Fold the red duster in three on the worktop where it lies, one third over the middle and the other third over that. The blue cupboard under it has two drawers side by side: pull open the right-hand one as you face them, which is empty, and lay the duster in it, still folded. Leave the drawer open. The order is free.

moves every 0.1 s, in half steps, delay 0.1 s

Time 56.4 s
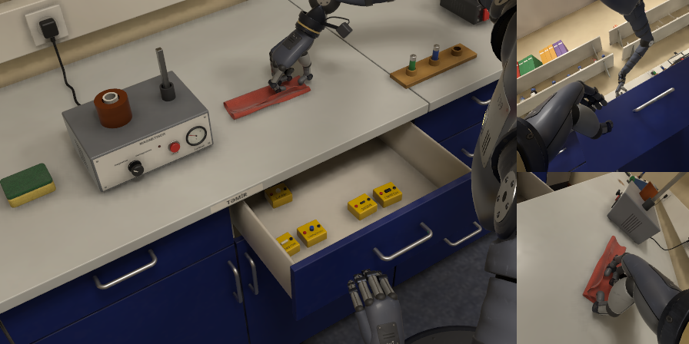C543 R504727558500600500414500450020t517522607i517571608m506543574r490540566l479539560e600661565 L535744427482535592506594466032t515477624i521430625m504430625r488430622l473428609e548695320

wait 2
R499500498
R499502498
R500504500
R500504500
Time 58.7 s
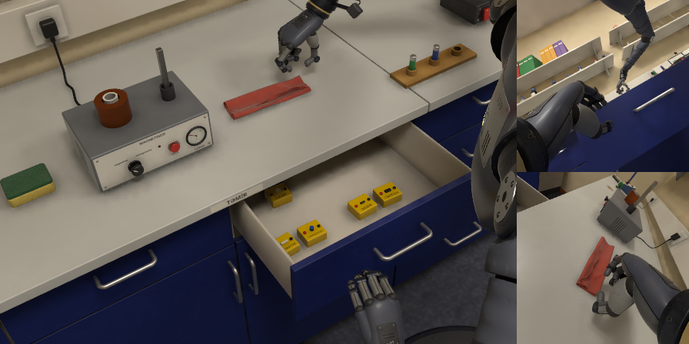C543 R508718565495600497412494453020t517522606i517571608m506543574r490540566l479539560e606655566 L535744426482535592506594466032t515477624i521430625m504430625r488430622l473428609e548694320

R509538496
R505532497501500502500
R504530498
R502526499
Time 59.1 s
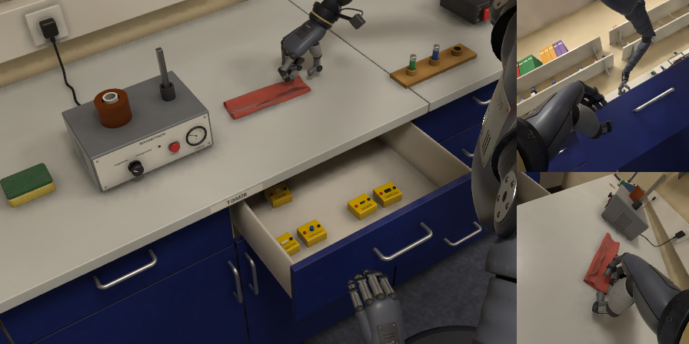C543 R509725564494600497412494453020t517522606i517571608m506543574r490540566l479539560e606657565 L535744427482535592507594466032t515477624i521430625m504430625r488430622l473428609e548694320

R500516500
hold
hold
hold
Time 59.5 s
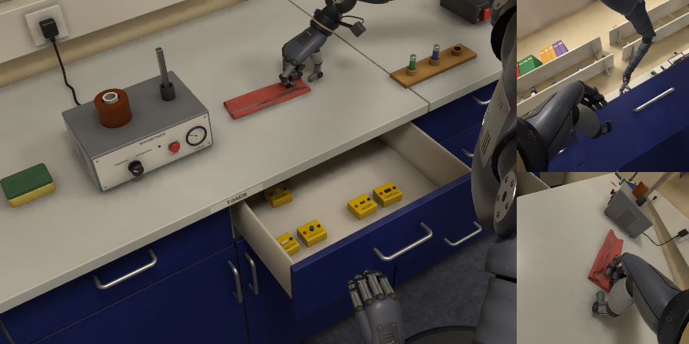C543 R509728564494600497412494453020t517522606i517571608m506543574r490540566l479539560e606658565 L535744426482535592506594466032t515477624i521430625m504430625r488430622l473428609e548694320

R502500499
R500504500
R500506500
R499506498
R499506498
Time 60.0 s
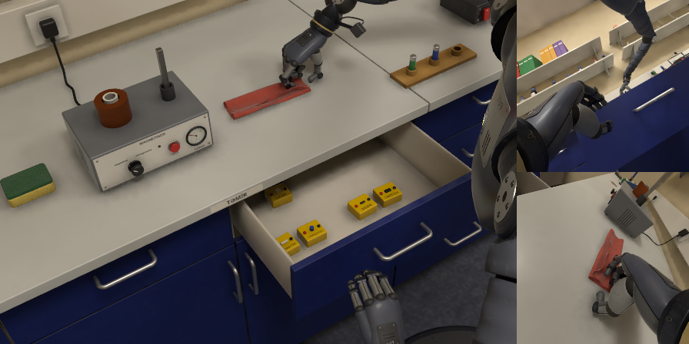C543 R509729564494600498412494453020t516522606i517571608m506543574r490540566l479539560e606659565 L535744426482535592506594466032t515477624i521430625m504430625r488430622l473428609e548694320

R499508498
hold
hold
Rt501505500i500495500
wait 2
